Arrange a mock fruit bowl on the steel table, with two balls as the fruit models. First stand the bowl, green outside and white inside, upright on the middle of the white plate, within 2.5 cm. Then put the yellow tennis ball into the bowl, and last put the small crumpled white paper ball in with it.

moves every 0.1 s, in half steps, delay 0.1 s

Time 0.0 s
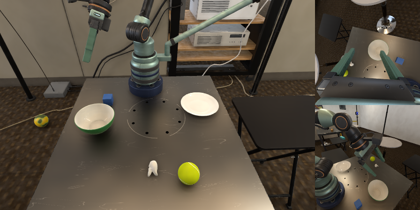C540 R445569389470582451471542586080

hold
R500506496502500498500
R499518492508500493490
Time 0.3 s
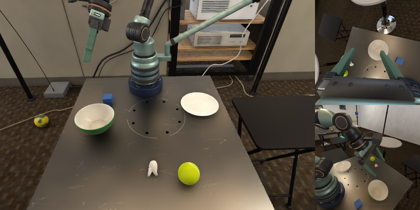C540 R445569389470582451471541586080

R499534484515502489500
R498550476521502483482
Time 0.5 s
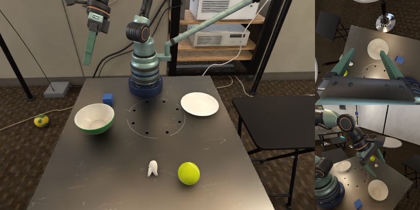C540 R445572388473585454473539588080

R498562470527504480500
R498566468529504478493
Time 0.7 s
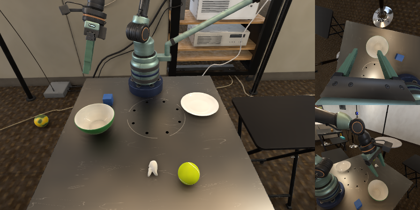C540 R444578385478590463476532592062

R498566468529504480500
R498566468531506480494
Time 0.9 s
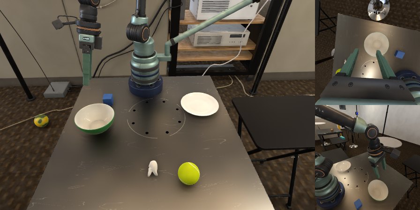C540 R444585381485595474480523595055

R498568468531506482500
R498568468531506482500
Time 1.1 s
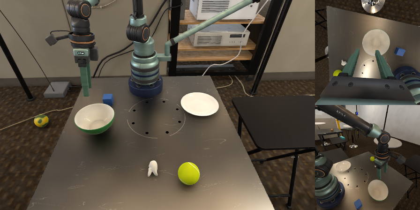C540 R444593378492599486484513598049

R496568468531506484500
R496570468531506484500
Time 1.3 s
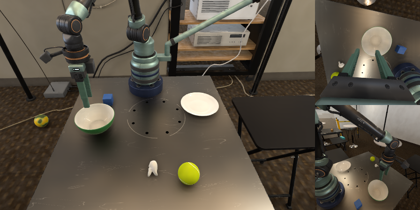C540 R443600374499600498487502599049

R496572470531506486500
R496570470531506486493
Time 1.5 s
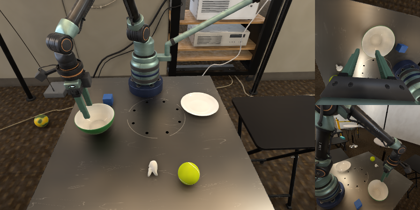C540 R443608370505599511489490599049

R498558476525506490500
R499544484518504493500
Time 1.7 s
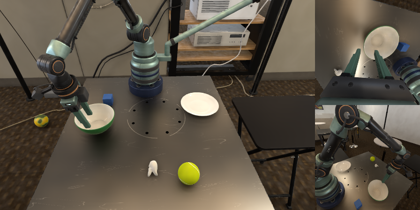C540 R443616367511597522490479597042

R497524490510502495500
R498508496
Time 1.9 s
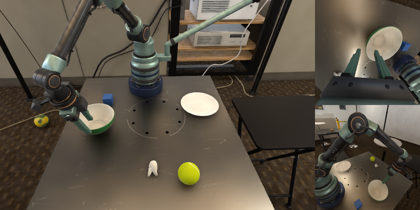C540 R443620366513595528491473596042

hold
hold
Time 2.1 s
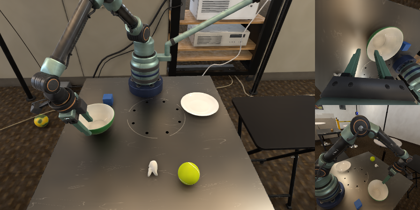C540 R442620366514595529491472596042

R500502500
R500510504
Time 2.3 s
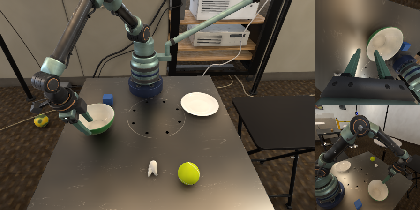C540 R442620366514595528491473596042

R503522508
R505534510
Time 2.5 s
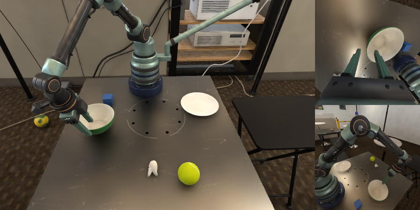C540 R443622366514595528491473596042

R505542512
R505538512
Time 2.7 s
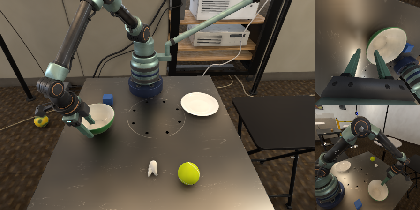C540 R443626367514595528491473596042

R505526510
R502514504
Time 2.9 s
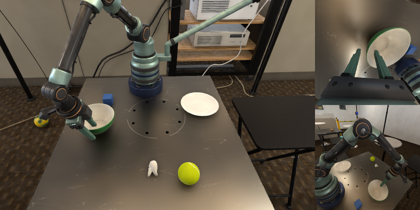C540 R444630369514595528491473596042

hold
R500500500
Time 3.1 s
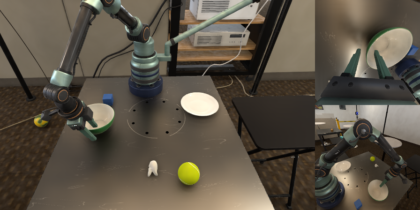C540 R444631369514595528491473596042

hold
R500500500500500500460
R500500500500500500460
R500500500500500500460
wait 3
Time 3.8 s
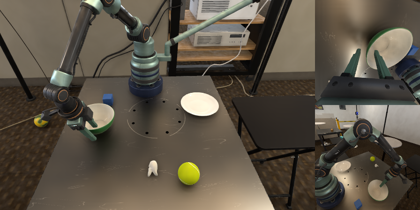C540 R444631369514595528491473596042

R500500500500500500467
hold
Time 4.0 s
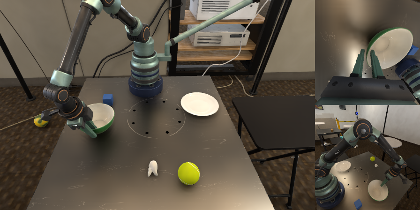C540 R444631369514595528491473596011

hold
hold
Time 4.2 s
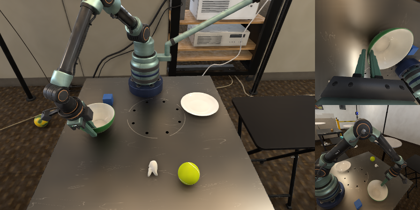C540 R444631369514595528491473596011

hold
R496500502
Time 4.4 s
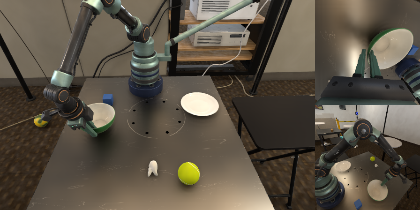C540 R444631369514595529490473596011

hold
hold
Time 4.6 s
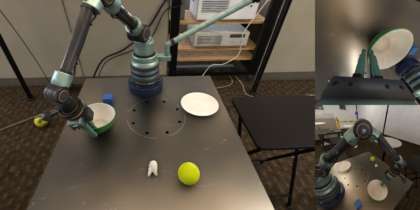C540 R444631369514595528490473596011

hold
hold
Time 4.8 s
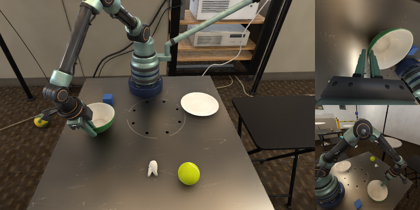C540 R443631369514595528491473596011

hold
hold
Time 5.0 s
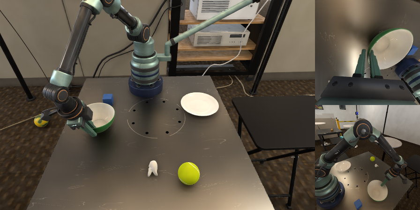C540 R444631369514595528491473596011

hold
R494500500
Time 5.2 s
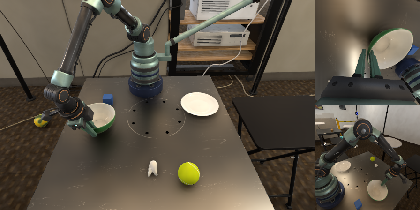C540 R444631369514595529491473596011

hold
hold
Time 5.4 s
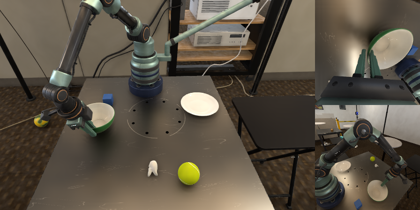C540 R443631369514595528491473596011

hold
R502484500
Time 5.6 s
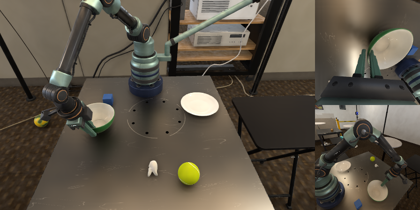C540 R444631369514595528491473596011

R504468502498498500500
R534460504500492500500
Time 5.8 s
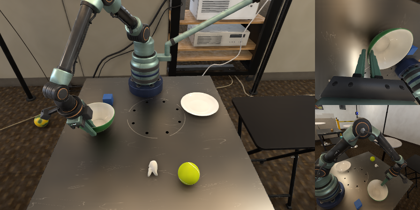C540 R443629369513595527491474596011

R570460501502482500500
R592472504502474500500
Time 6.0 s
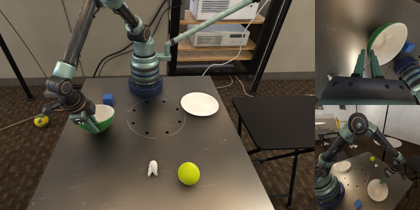C540 R449624369512595528486474596016

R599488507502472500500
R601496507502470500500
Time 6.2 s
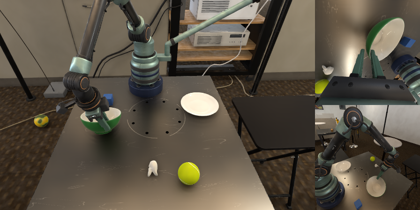C540 R460622370509595529477474594020

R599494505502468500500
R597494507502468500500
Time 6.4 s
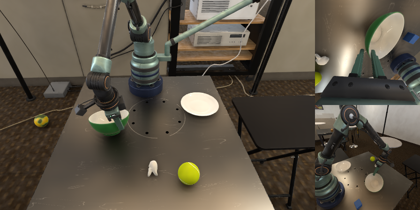C540 R472622370505595530466473590022

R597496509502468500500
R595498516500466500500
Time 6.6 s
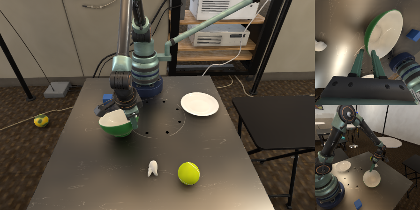C540 R483621371501595531455473585024

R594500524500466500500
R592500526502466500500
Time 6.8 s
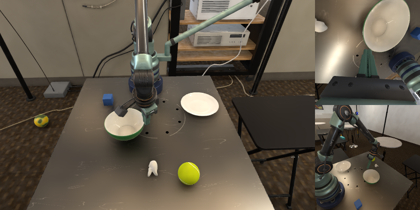C540 R494621373497595531444473578000

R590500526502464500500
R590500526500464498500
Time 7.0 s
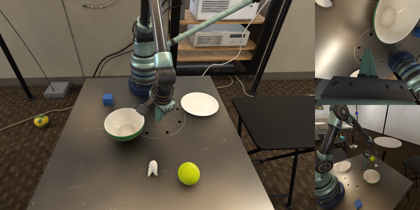C540 R506621377493595531434472570000

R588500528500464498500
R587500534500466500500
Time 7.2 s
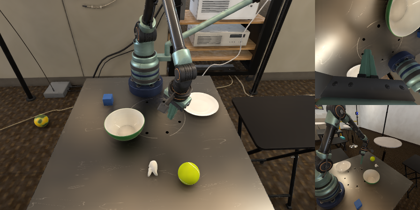C540 R516621380489595529425472560000

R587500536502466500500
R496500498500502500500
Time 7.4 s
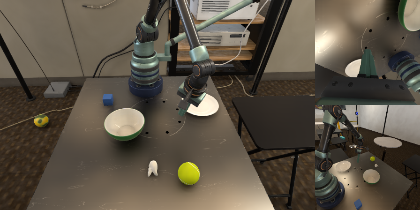C540 R527621384485595528418472550000

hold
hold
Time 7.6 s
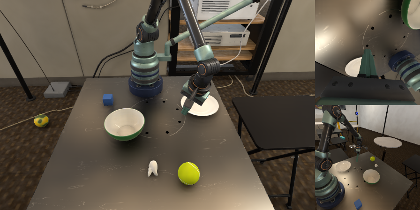C540 R525621384485595528420472553000

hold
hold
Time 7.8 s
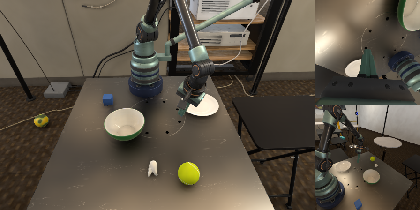C540 R524621383486595528420472553000

R485496493500506500500
R469490484500512500514
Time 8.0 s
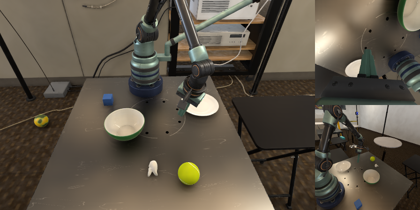C540 R523621383486595528420472554000

R446484472500522500507
R427482463500532500519
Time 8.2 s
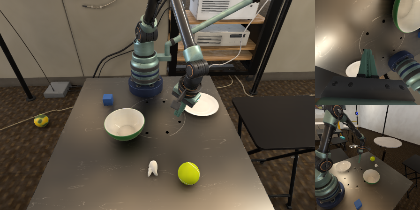C540 R519619381488595529424472558013

R415484458498536502500
R413488456498536502532
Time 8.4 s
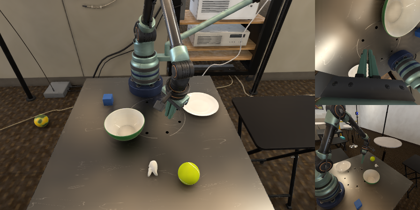C540 R509617376492595530432472568004

R413496454500536502500
R413506454500536502500
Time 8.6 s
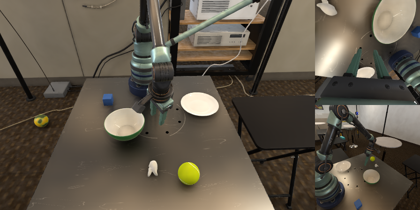C540 R499616371496595531442472577036

R415514454500534502500
R421518455498530502506
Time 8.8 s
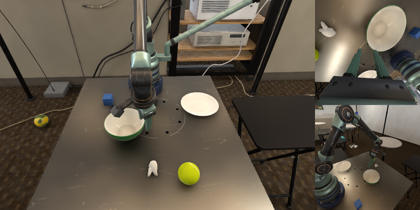C540 R488617366499595532453472584036

R442518466498522502500
R466514478500514502500
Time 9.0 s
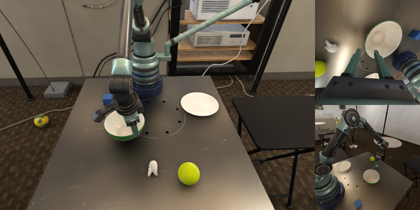C540 R479619361502595531463472588042

R487508489
R500502496498502500500
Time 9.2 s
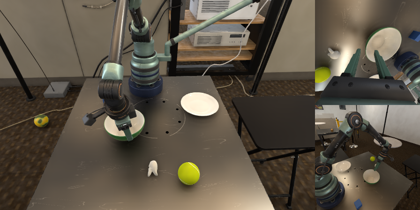C540 R476620359503595532466471590042

hold
hold
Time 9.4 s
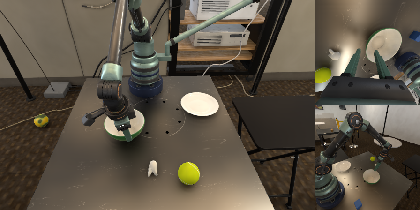C540 R476620359503595531467472590042

hold
R500500500
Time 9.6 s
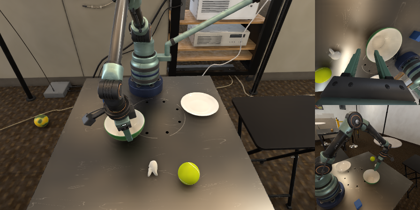C540 R477620359503595531467472590042

hold
R502500500
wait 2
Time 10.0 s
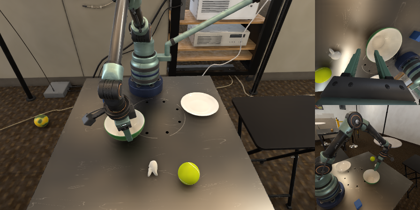C540 R477620359503595531467472590042

hold
R502510502
R502522506
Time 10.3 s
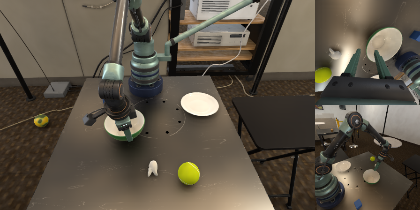C540 R477620359503595531467472590042

R505536512500498500500
R507542514
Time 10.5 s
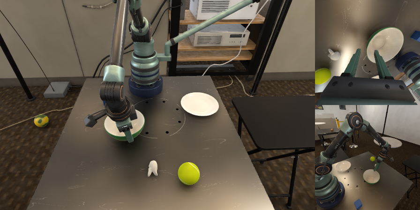C540 R477622360503595531467472590042

R507536512
R505526510
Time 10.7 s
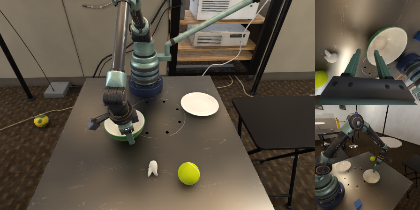C540 R478627361503595531466472590042

R502514504
hold
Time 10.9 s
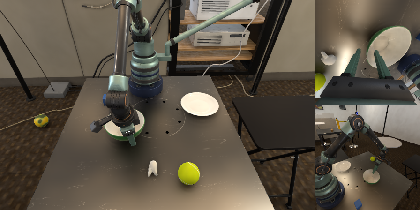C540 R478630362503595531466472590042

R500500500
hold
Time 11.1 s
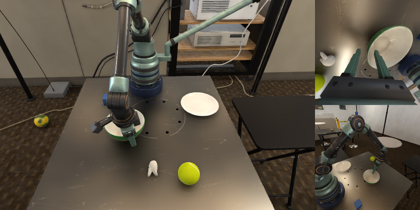C540 R479631362503595531466472590042

R500500500500500500460
R500500500500500500460
R500500500500500500470
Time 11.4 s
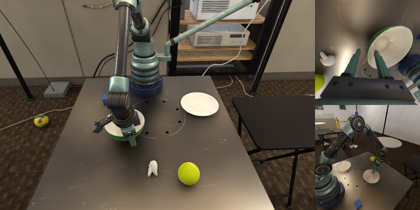C540 R479631362503595531466472590030

hold
R500500500
